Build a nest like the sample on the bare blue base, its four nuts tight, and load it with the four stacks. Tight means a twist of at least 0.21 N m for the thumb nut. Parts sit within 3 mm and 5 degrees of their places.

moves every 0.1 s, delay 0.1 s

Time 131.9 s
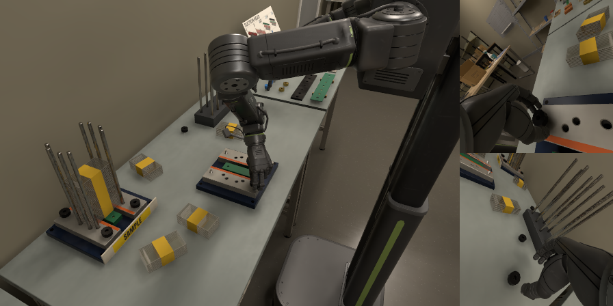C537 R539650564500600500403500475045t513511605i517569605m503569605r489569602l477571591e625569570 L522659423501600500475500597035t512485604i520437605m506437605r492464548l482466544e505559401

Lr500501506l500501505
Ll500500503
Lr500499503
L501500499500491500500r500500502l500500501
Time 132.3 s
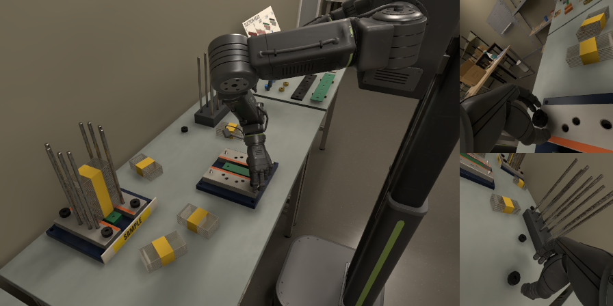C537 R539650564500600500403500475045t513511605i517569605m503569605r489569602l477571591e625569570 L522659423501600500475500597039t512487605i520435605m506435605r492466554l482467549e505559401

L501500499500480500500
L500500499500464500500l501501501
L500499499500451500500
L500499498500442500500
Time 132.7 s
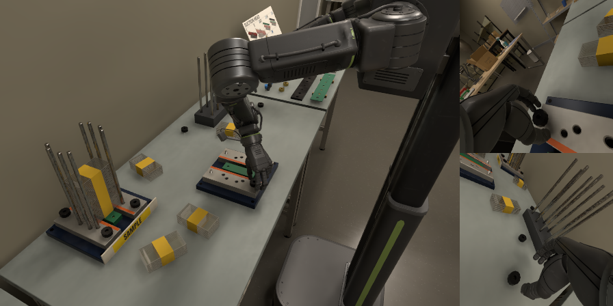C537 R539650564500600500403500475045t513511605i517569605m503569605r489569602l477571591e625569570 L522659423501600500450500586039t512487605i520435605m506435605r492466555l482467550e506560398

L501499499500439500500
L501500499501438500500
L500500499501438500500e514508450
L500500498501437500500
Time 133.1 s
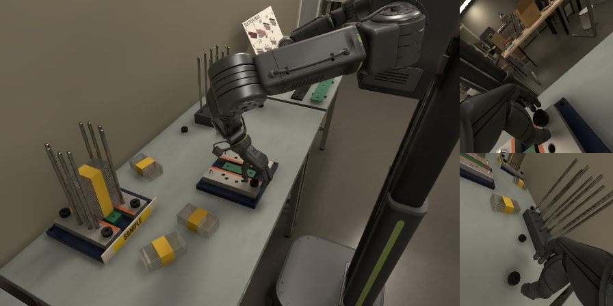C537 R539650564500600500403500475045t513511605i517569605m503569605r489569602l477571591e625569570 L522659423500600500405500532039t512487605i520435605m506435605r492466555l482467550e508562385

L500500498500437500500
L501499498500437500500
L501499498500438500500
L501499499501438500500
